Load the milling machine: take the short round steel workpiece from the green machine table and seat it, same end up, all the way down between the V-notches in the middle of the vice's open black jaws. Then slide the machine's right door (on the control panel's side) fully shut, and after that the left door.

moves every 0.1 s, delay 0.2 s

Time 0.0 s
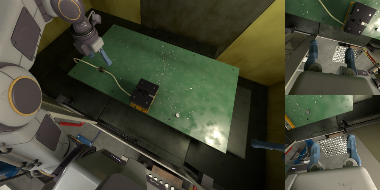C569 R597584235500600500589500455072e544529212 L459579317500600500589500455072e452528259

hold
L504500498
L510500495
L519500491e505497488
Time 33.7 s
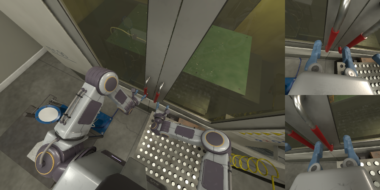C569 R537663296533538587594501465054e569598239 L498661315547550573584500446054e465570292

hold
hold
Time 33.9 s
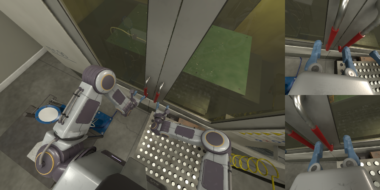C569 R537663296533538587594501465054e569598239 L497660314547550573584500446054e464570293

hold
hold
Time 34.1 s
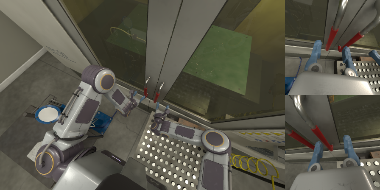C569 R537663296533538587593501465054e569598239 L497660314547550573584500446054e464570293

hold
hold
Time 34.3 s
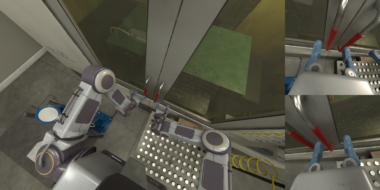C569 R537663296533538587593501465054e569598239 L497660314547550573584500446054e464570293

hold
hold
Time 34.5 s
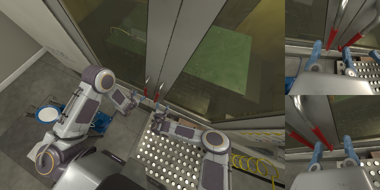C569 R537663296533538587593501465054e569598239 L497660314547550573584500446054e464570293

hold
hold
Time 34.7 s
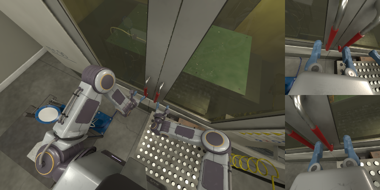C569 R537663296533538587593501465054e569598239 L497660314547550573584500446054e464570293

done
